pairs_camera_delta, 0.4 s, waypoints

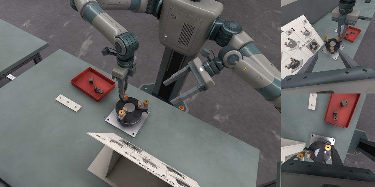R -83 -19 857, -12 62 77, 43 -67 61, 24. L 124 -7 763, -79 49 37, -21 -78 59, 90. Base. Camera 805, 12 -62 -77

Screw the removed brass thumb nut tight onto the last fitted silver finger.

R: position x=-1 y=+0 z=+0 rotation rx=+0.0 ry=+0.0 rz=+0.1 grip=+17 | L: position x=+0 y=+1 z=+0 | base forward=+0 left=+0 turn_left=+0.0
